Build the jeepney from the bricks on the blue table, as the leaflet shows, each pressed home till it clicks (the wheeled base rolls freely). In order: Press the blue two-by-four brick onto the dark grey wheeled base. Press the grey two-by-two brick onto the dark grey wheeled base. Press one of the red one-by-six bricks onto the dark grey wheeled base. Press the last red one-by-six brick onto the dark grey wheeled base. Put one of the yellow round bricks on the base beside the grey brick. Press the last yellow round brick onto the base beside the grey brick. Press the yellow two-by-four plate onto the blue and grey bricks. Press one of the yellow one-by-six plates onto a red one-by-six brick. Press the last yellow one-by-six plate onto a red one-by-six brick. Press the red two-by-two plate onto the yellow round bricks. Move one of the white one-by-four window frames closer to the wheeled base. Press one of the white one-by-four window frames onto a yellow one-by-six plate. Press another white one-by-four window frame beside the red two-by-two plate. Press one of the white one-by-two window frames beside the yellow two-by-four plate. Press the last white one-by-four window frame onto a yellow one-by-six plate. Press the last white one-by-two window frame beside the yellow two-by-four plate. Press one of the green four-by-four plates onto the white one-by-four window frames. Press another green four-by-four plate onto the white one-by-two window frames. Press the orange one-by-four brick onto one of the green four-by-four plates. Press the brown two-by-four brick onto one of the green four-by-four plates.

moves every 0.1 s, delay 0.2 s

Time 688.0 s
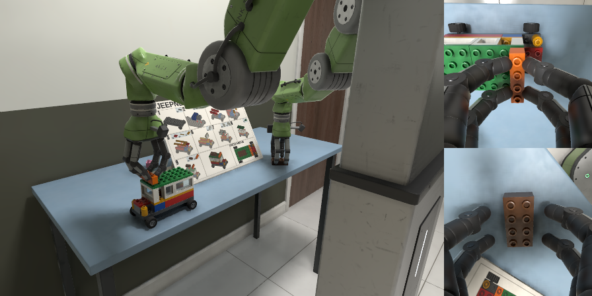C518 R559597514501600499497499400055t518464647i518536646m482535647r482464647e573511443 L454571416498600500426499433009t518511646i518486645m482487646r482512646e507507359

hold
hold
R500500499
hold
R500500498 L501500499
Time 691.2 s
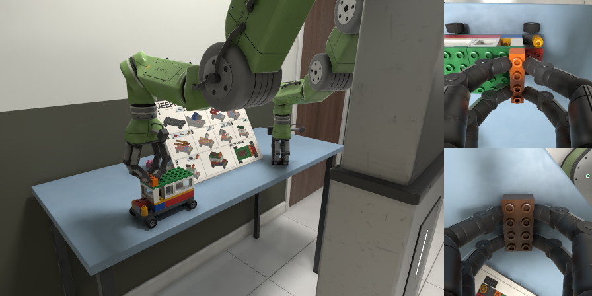C518 R559598514501600500497500400025t518480646i518521646m482521646r482480646e573511442 L454573416498600500426499433009t518511646i518486645m482487646r482512646e507508359

hold
R499498499 L501508497
R499496499 L501507498
R499493499 L501505498
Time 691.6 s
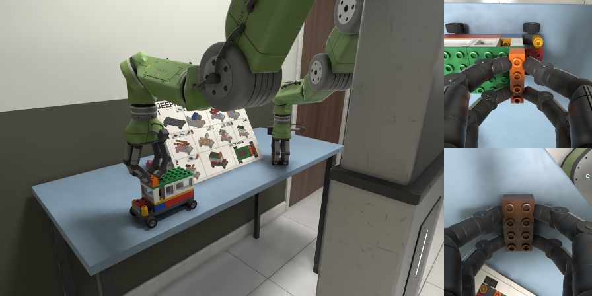C518 R559598514501600500497500400025t518480646i518521646m482521646r482480646e573511442 L454573416498600500426499433009t518511645i518486645m482487646r482512645e507508359

R499490499 L501503498
R497486498500499500500 L500502499
R493483497500497500500 L500501499t500483492i500523489m500525488r500476488
R487482494500495500500 Lt500494498i500508497m500509497r500491497
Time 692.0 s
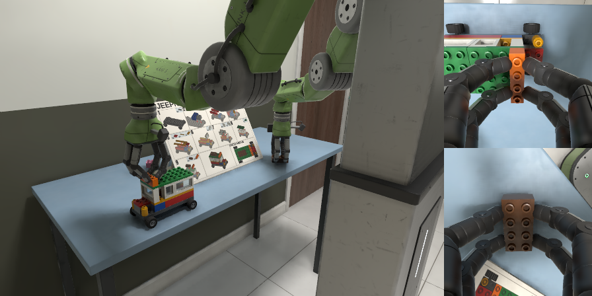C518 R558594514501600500498500400025t518480646i518521646m482521646r482480646e573510441 L454573416498600500426499433009t518511646i518486645m482487646r482512645e507508359

R482482492500494500500 Lt500501500i500499500m500499500r500501500
R480482490500493500500 Lt500501500r500501500
R478483489500493500500 Lt500502500i500499500m500499500r500502500
R477485488499493500500 Lt500502500i500499500m500498500r500502500
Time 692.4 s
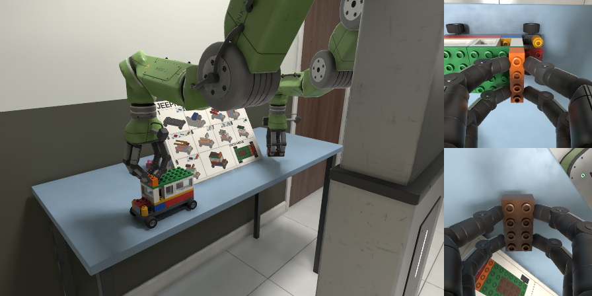C518 R551586511501600501506501400025t518480646i518521646m482521646r482480646e573508438 L454573416498600500426499433013t518513646i518484646m482485646r482514646e507508359

R476486488499492500500 Lt500506500i500495500m500495500r500506500
R476488486499492500500 L501499499t500513500i500487500m500488500r500512500
R476489484500493500500 L501497499t500512500i500488501
R475490483500493501500 L501495499i500493501r500508500
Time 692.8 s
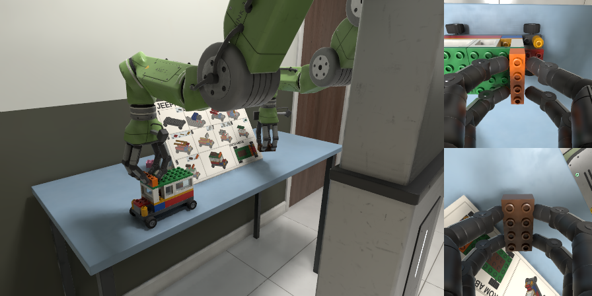C518 R541581506502600500517500401025t518480646i518521646m482521646r482480646e573507436 L454573416498600500426499433024t518519646i518479646m482480646r482519646e507508359

R475490483499493501500 L501493499
R475491482499493500500 L500492499
R475491482500493500500 L500492500
R476492482500493501500 L500492500
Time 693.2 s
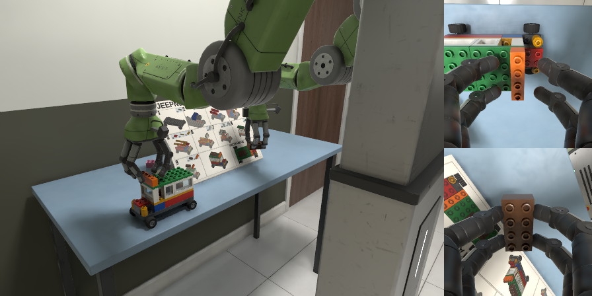C518 R530576499502600500527500404025t518480646i518521646m482521646r482480646e572506435 L454570416498600500426499433039t518527646i518472647m482473646r482527646e507507358

R477491482499493501500 L501491499
R478492480499494500500 L501492498
R478493479499494500500 L501493499
R478493479499494501500 L501495500
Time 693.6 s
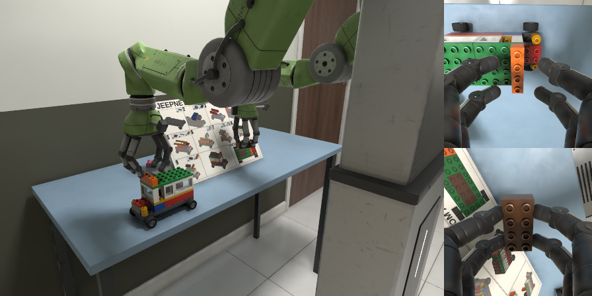C518 R520573491502600501537500407025t518480646i518521646m482521646r482480646e571505434 L454567416498600500426499433039t518527646i518472647m482473646r482527646e507506358

R478494478500494501500 L501496500
R479495477500494500500
R480495477499494500500 L500499499
R481495477499495500500
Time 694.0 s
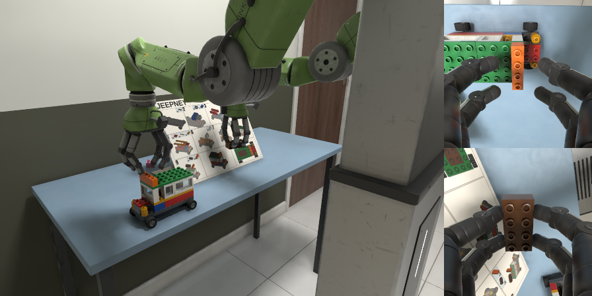C518 R510571482502600501545500411025t518480646i518521646m482521646r482480646e570504434 L454565416498600500426499433039t518527646i518472647m482473646r482527646e507506359

R481496475500495501500
R481496474500495501500
R481495474499495500500
R481495475499495500500
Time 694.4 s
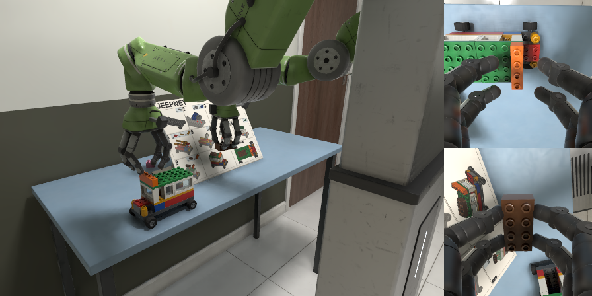C518 R502569472502600501551500414025t518480646i518521646m482521646r482480646e568503433 L454566416498600500426499433039t518527646i518472647m482473646r482527646e507506359

R481496476499495501500
R481496476500495501500
R481495476500495500500
R483495477499496500500
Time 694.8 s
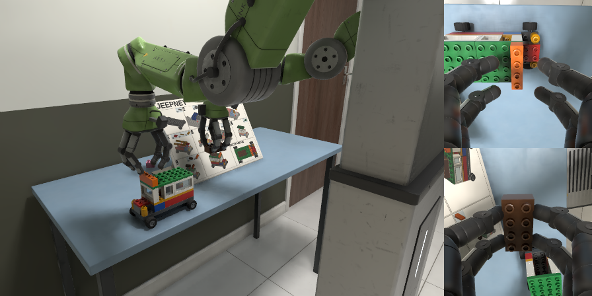C518 R493567462502600501558500418025t518480646i518521646m482521646r482480646e565502433 L454566416498600500426499433039t518527646i518472647m482473646r482527646e507506359

R485496480499496500500
R490497485
R494498490500498501500
R498499495
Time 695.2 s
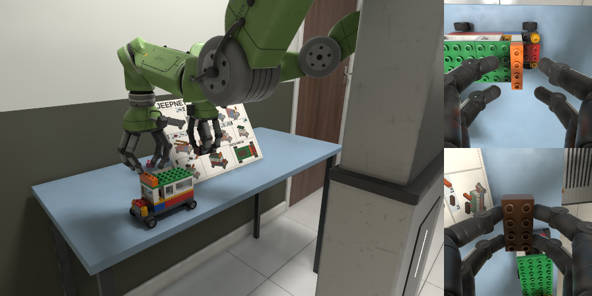C518 R487566454502600501562499422025t518480646i518521646m482521646r482480646e560501433 L454566416498600500426499433039t518527646i518472647m482473646r482527646e507506359

R500499498
hold
hold
hold
hold
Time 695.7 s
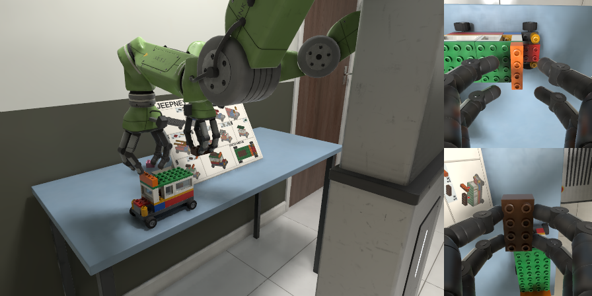C518 R486566453502600501563499422025t518480646i518521646m482521646r482480646e560501433 L454566416498600500426499433039t518527646i518472647m482473646r482527646e507506359

hold
R502500500
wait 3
L500499500t500501500i500499500m500499500r500501500
L498498501t500502500i500498500m500498500r500502500
L494497501
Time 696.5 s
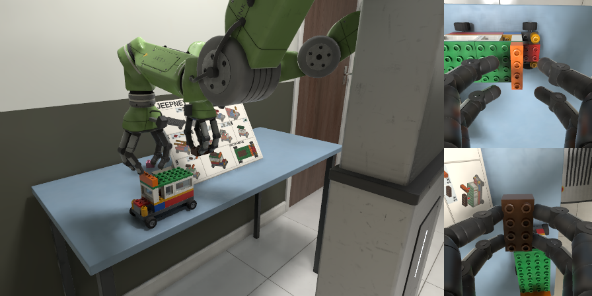C518 R486566453501600501563500422025t518480646i518521646m482521646r482480646e560501433 L454566416498600500426499433039t518527646i518472647m482473646r482527646e507506359

L492496501t500503500i500497500m500497500r500503500
L490495502
L489494502t500503500i500497500m500497500r500503500
L488494502r500503500
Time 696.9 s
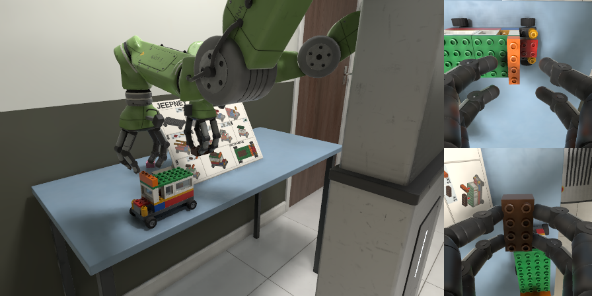C518 R486566453501600501563500422025t518480646i518521646m482521646r482480646e560501433 L451564416499600500426499433044t518530646i518470647m482470646r482530646e504506361

L489495502500499500500t500503500i500497500m500497500r500503500
R501499500 L488494501i500497500m500497500r500503500
R500499500 L487495500t500503500i500497500m500497500r500503500
R499499498 L486495498501500500500t500503500i500496500m500496500r500504500
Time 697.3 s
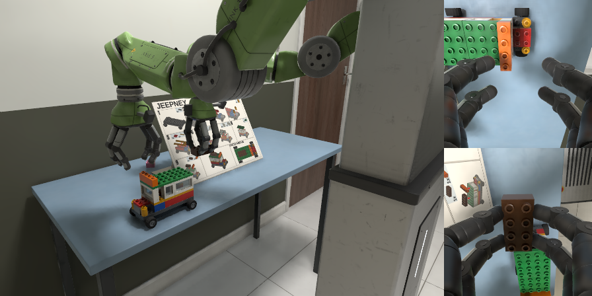C518 R486566453501600501563500422025t518480646i518521646m482521646r482480646e560501433 L446562418499600500426499433049t518533646i518467647m482467646r482533646e501505364

R498500495 L485495496
R496500492500499500500 L484496493t500504500i500496500m500496500r500504500
R494500490500498500500 L485497490
R492500487500498500500 L485497488t500504500i500496500m500496500r500504500
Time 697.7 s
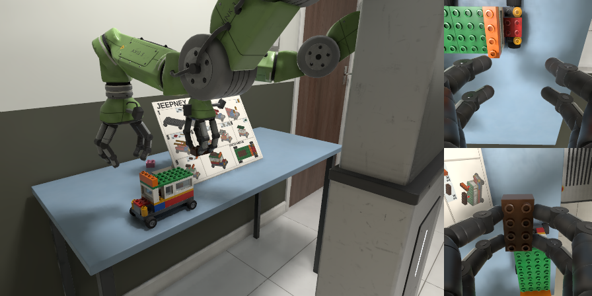C518 R485566452502600501563499422025t518480646i518521646m482521646r482480646e559501433 L439560417499600501426500433056t518536646i518464647m482464646r482536646e498505367

R491500486500498500500 L485497487
R490500486500498500500 L485498487t500504500i500496500m500496500r500504500
R490500486500498500500 L485498487
R490500486500498500500 L485497487t500504500i500496500m500495500r500504500
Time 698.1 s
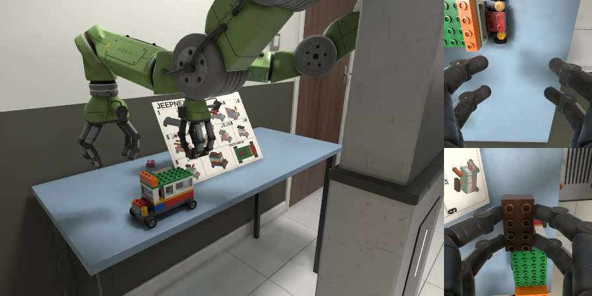C518 R481566446502600501565499424025t518480646i518521646m482521646r482480646e556501432 L432560412499600501426500433064t518540646i518460647m482460646r482540646e495505367

R491500486 L486497487m500497500
R490500486500498500500 L486498488t500504500i500495500m500495500r500505500
R491500487500498500500 L486498488t500502500i500498500m500498500r500502500
R491500487500498500500 L485498488t500504500i500495500m500496500r500504500
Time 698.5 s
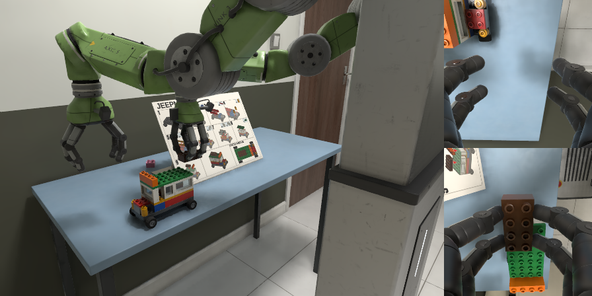C518 R477566441502600501567499426025t518480646i518521646m482521646r482480646e552500431 L425559407499600501426500433072t518544646i518456647m482456646r482544646e492504368

R491501487 L485497488t500502500i500498500m500498500r500502500
R492502488499499500500 L486498488t500505500i500495500m500495500r500505500
R492502489499499501500 L486497488t500502500i500498500m500498500r500502500
R493502491500499501500 L488497489t500504500i500496500m500495500r500505500
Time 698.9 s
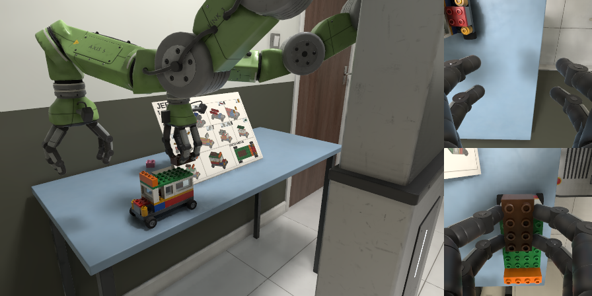C518 R472567435503600501569499428025t518480646i518521646m482521646r482480646e547499430 L419558402499600501426500433079t518548646i518452647m482453646r482547646e488504369

R494502492 L489497491t500501500i500498500m500498500r500502500
R495502493 L492498493t500503500i500497500m500497500r500504500
R496503493 L495498495m500498500r500502500
R496503494 L498499498i500498500
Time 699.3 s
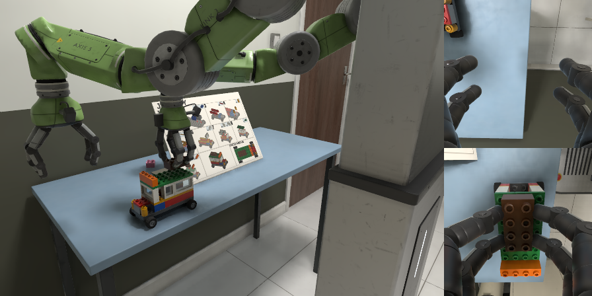C518 R469568431502600501570499428025t518480646i518521646m482521646r482480646e544499429 L413558397499600501426500433086t518551646i518449647m482449646r482551646e485503369

R496502494
R497501496
R498500497 L502499500
hold
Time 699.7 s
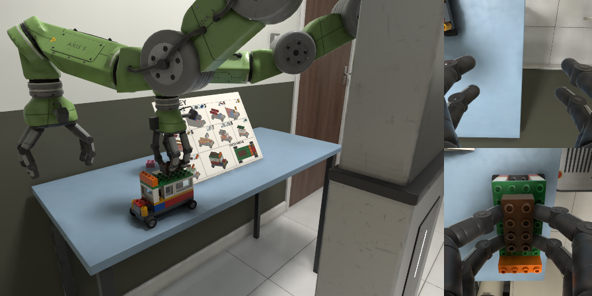C518 R466570429502600501570499428025t518480646i518521646m482521646r482480646e542499429 L412558396499600501426500433089t518553646i518447647m482447647r482553646e484503369

hold
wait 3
R502499501 L502499501
hold
hold
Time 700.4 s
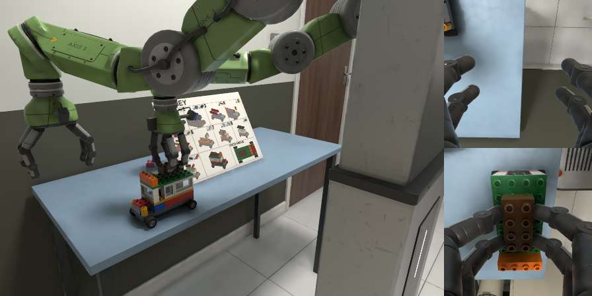C518 R466570428502600501570499428025t518480646i518521646m482521646r482480646e542499429 L412558396499600501426500433089t518553646i518447647m482447647r482553646e484503369

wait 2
R502500500
R502501500
R502502500
R502503499
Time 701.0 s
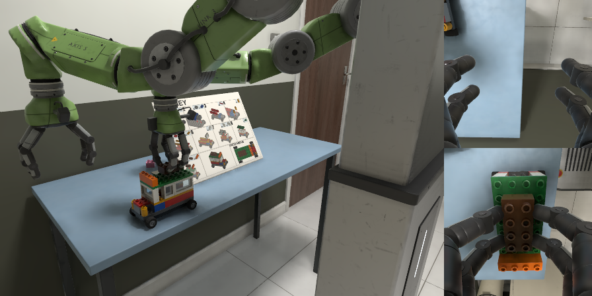C518 R466570429502600501570499428025t518480646i518521646m482521646r482480646e542499429 L412558397499600501426500433089t518553646i518447647m482447647r482553646e484503369

R503503499500500501500
hold
R502500500
hold
